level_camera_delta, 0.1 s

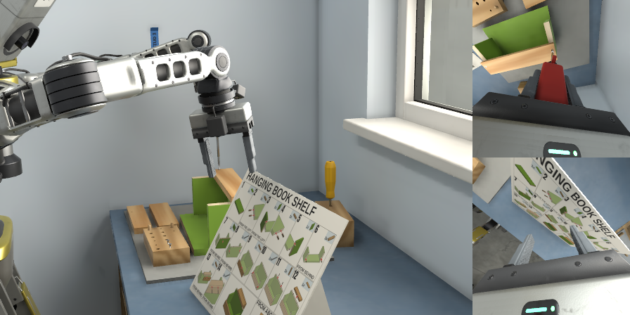R -18 305 1264, 17 98 5, 96 -15 -25, 72. L -70 294 1886, 17 98 -3, 28 -2 96, 42. Base. Camera 613, -1 22 98, 100 3 0

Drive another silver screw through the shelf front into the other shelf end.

R501500501500500500500 L498516500499501505490 B500500500
